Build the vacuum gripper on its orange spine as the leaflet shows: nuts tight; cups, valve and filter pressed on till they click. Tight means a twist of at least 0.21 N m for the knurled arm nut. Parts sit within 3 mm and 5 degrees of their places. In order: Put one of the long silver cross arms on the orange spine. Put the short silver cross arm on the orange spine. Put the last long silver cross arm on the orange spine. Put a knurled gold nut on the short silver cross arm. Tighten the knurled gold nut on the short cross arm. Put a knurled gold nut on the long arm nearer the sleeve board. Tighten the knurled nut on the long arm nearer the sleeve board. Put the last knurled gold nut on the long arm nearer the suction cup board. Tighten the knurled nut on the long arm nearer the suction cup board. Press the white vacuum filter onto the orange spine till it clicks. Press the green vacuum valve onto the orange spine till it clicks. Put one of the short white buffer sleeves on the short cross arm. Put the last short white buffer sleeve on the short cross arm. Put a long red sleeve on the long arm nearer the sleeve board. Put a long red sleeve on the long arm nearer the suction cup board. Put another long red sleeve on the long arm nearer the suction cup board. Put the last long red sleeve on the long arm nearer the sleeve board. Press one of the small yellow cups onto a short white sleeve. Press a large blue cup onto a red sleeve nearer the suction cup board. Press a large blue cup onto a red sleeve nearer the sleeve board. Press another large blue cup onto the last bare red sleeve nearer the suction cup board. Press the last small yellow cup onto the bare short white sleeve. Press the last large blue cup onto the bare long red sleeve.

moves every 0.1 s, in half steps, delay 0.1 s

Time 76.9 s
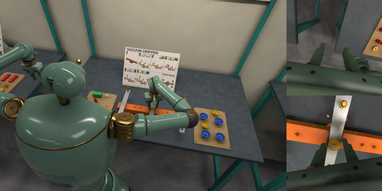C546 R522730442500600499405500468040e560674380 L341696467500600501598500482045e295654412

R500498498500390500500
R500500500500392500500
R500500500500390500500
R498498500500390500500
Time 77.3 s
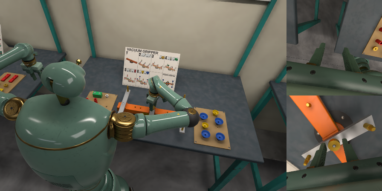C546 R522730441500600500460500409040e561672380 L341696467500600501598500482045e295654412

R500498500500390500500
R500500500500392500500
R500500498500390500500
R500498498500406500481
